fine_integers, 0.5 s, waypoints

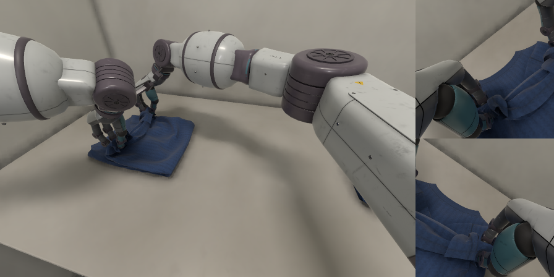R 872 243 881, 0 0 -100, 26 97 0, 0, tips 22 50 152, 30 73 154, 6 69 153. L 672 296 880, 1 0 -100, -39 -92 0, 4, tips 23 -49 151, 30 -73 154, 6 -74 154. Base. Head 0 40. Camera 261 0 1245, 77 0 -64, 0 -100 0
87183,24298,88075,4094,31137,4,28,2215,5041,15159,2970,7318,15433,554,6900,15283,67177,29606,88031,-30781,6222,-96,387,2309,-4943,15129,3036,-7341,15393,602,-7399,15391,0,0,0,13,6981

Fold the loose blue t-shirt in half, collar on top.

87554,25411,87877,4089,31127,93,52,2435,6819,14414,2885,5822,14899,617,6558,15099,67447,30213,87855,-30802,6212,111,0,2400,-6647,14484,2965,-5949,14886,631,-6750,15135,-70,16,2,11,6982
